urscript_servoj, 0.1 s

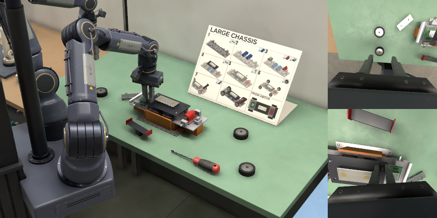R joints -70 69 -55 81 38 64 159, 441 104 88, 0 0 -100, -57 82 0, 14. L joints 1 -8 -9 115 -22 71 19, 310 330 217, 0 0 -100, 37 -93 0, 48. Torso joints 530. Base. Camera -327 -1349 1101, 42 73 -54, 86 -50 -1
servoj([-1.2294, 1.2036, -0.9579, 1.4220, 0.6644, 1.1208, 2.7673]) # right
rq_move(222) # right
servoj([0.0153, -0.1331, -0.1560, 2.0065, -0.3870, 1.2320, 0.3291]) # left
rq_move(143) # left
set_torso([0.530])
set_base([0.000, 0.000, 0.0000])

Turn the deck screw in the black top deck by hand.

servoj([-1.1897, 1.1585, -0.8719, 1.4192, 0.5712, 1.0874, 2.4314]) # right
